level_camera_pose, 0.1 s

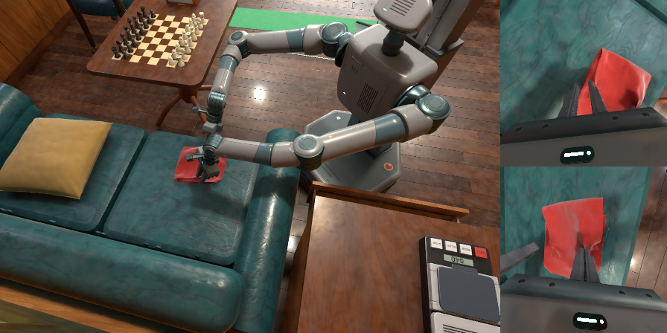R -253 1117 725, -27 88 -39, 21 45 87, 2. L -270 1093 566, -39 92 -3, -45 -16 88, 24. Camera 1604, -4 87 49, 100 5 0
R437779431473588461521545587002 L433773392461592497455484588024

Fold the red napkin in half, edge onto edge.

R437779431473588461521545587000 L430777398460591492455488588024
